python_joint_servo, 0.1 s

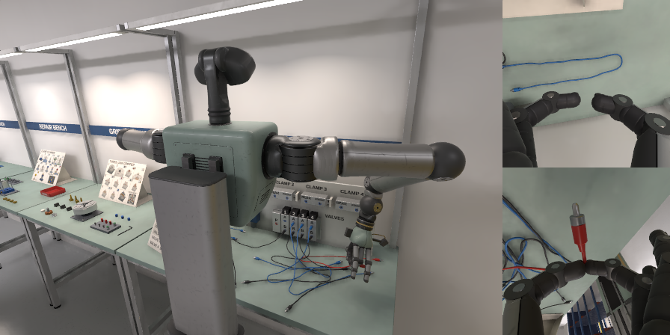R joints 91 72 -124 115 -68 7 -78, 295 -354 135, -33 17 -93, -85 -49 21, 0, tips 0 -10 129, 23 77 146, 0 5 132, -23 77 146. L joints 84 79 -97 98 -74 -3 -2, 457 500 203, 6 -2 -100, 34 94 0, 11, tips 0 15 129, 23 -101 130, 0 -14 131, -23 -101 130. Torso joints 924. Base. Camera -594 -458 793, 83 47 -31, 48 -88 -5
right.servo_j([1.583, 1.248, -2.159, 2.006, -1.181, 0.129, -1.359])
right.gripper.move(0.000)
right.move_thumb(0.000, -0.010, 0.129)
right.move_index(0.023, 0.077, 0.146)
right.move_middle(0.000, 0.005, 0.132)
right.move_ring(-0.023, 0.077, 0.146)
left.servo_j([1.471, 1.378, -1.690, 1.705, -1.287, -0.045, -0.028])
left.gripper.move(0.011)
left.move_thumb(0.000, 0.015, 0.129)
left.move_index(0.023, -0.101, 0.130)
left.move_middle(0.000, -0.014, 0.131)
left.move_ring(-0.023, -0.101, 0.130)
torso.move(0.924)
base.move(0.000, 0.000, 0.000)

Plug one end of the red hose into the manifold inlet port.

right.servo_j([1.525, 1.219, -2.187, 2.035, -1.149, 0.048, -1.431])
right.move_thumb(0.000, -0.002, 0.125)
right.move_index(0.023, 0.077, 0.145)
right.move_middle(0.000, -0.006, 0.125)
right.move_ring(-0.023, 0.078, 0.145)
left.move_thumb(0.000, 0.016, 0.129)
left.move_index(0.023, -0.103, 0.129)
left.move_ring(-0.023, -0.103, 0.129)
